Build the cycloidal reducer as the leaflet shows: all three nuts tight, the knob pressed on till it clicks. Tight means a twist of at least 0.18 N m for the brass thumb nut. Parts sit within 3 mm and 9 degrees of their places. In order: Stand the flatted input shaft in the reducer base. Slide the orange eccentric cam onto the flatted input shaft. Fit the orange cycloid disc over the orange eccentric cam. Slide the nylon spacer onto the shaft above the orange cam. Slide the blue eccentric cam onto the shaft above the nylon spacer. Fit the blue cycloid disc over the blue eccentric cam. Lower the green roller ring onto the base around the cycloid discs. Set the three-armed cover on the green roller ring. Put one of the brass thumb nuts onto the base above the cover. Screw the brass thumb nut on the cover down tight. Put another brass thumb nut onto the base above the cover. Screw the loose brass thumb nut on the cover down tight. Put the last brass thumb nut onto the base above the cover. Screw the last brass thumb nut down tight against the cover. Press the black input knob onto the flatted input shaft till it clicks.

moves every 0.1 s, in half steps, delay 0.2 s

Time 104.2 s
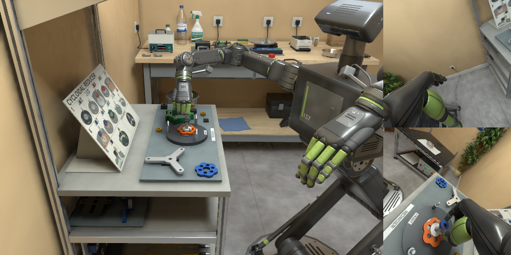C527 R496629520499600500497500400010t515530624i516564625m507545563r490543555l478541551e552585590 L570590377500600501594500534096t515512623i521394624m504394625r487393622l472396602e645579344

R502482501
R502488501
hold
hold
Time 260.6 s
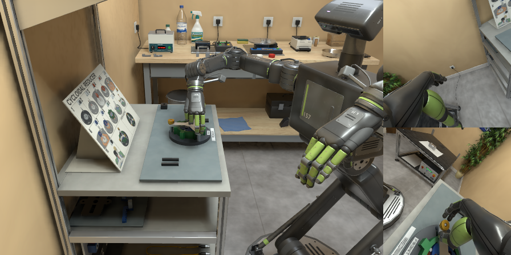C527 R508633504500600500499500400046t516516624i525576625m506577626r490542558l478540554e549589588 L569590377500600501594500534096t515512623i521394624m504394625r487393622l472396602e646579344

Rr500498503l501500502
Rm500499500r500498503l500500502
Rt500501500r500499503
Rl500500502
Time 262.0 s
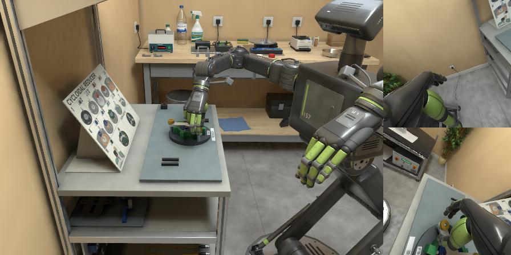C527 R508633504500600500459500409048t515515624i524578625m506578625r490540566l479539559e554588592 L570590377500600501594500534096t515512623i521394624m504394625r487393622l472396602e646579344

hold
hold
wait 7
R499502502t500505500i500495500m500495500
R498506504
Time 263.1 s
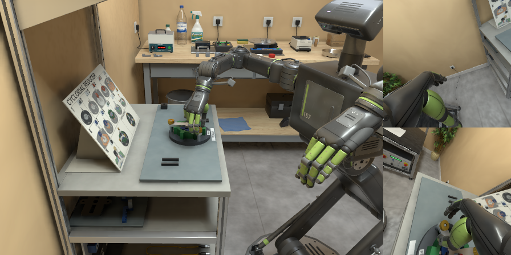C527 R508633504500600500454500411048t515515624i524578625m506578625r490540566l479539559e554588592 L569590377500600501594500534096t515512623i521394624m504394625r487393622l472396602e646579344

Ri500495500m500495500
Rt500504500i500495500m500495500
Ri500495500m500495500
Rt500503500i500495500m500495500
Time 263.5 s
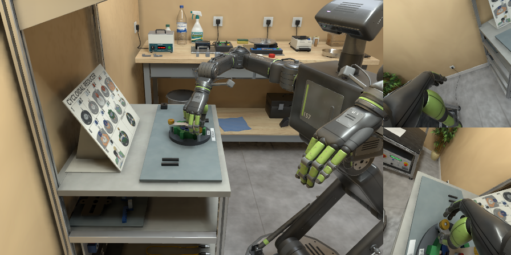C527 R507634505500600500454500411036t515520624i524572626m506572626r490540566l479539559e555588592 L569590377500600501594500534096t515512623i521394624m504394625r487393622l472396602e646579344

Rt500504500i500494500m500495500
Ri500494500m500495500
Rt500504500i500494500m500494500
Rt500504500i500494500m500494500
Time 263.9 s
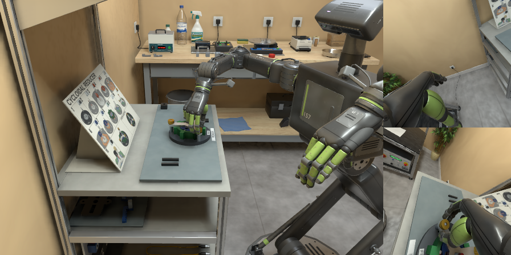C527 R507634505500600500454500411025t515525624i524565626m506565626r490540566l479539559e555588592 L569590377500600501594500534096t515512623i521394624m504394625r487393622l472396602e646579344

Rt500504500i500499499m500494499
R502500501t500501500i499497499m500498499
Rt500507498i499495498m500497498r500500499
Rt501513496i499491498m500494497r500500497l501500497
Rt501516496i499490498m500493497
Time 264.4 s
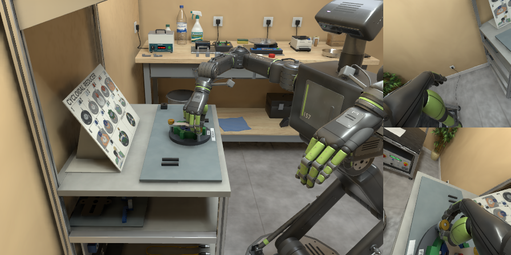C527 R507634504500600500454500411020t516527624i524563626m506561625r490540566l479539559e555588592 L569590377500600501594500534096t515512623i521394624m504394625r487393622l472396602e646579344

Ri498491497r500500497
Ri498490497m499492497r500500497l501500498
Rl500500498
Rt501519494i498489496m499491496r500500497l500500498
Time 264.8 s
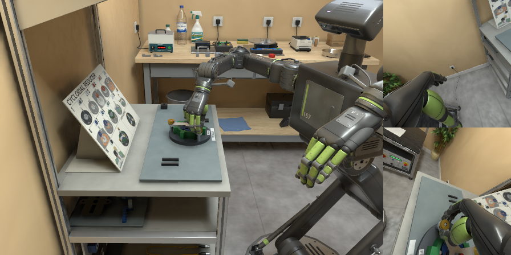C527 R507634504500600500454500411018t516528624i524562626m506560625r491540561l479539555e555588592 L569590377500600501594500534096t515512623i521394624m504394625r487393622l472396602e646579344

Rt503531487i497483493m499486493l500501498
Rt504537483i496480491m499483491r500501497l500501498
Rt504538483i496479492m500482492l500501498
Rt504537483i497478491
R499498502502502501500m501483491r499501499l500501499
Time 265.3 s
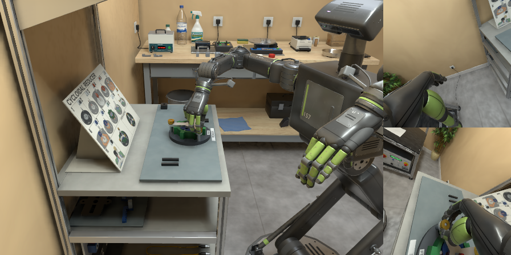C527 R508634504500600500454500411016t515529624i523561626m504559625r491541558l479540552e555588592 L570590377500600501594500534096t515512623i521394624m504394625r487393622l472396602e646579344

Rr499501499
hold
Ri491481492m497482491r500501499l500501499
hold
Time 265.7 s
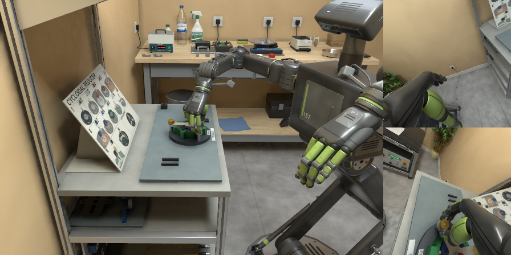C527 R507634505499600500453500412015t516529624i529559625m508559625r490542557l478541552e555588592 L569590377500600501594500534096t515512623i521394624m504394625r487393622l472396602e646579344

R503498499498502499500
R500500500500508500500
R500498500500514500500t506538482r500501500
R500498500500516500500
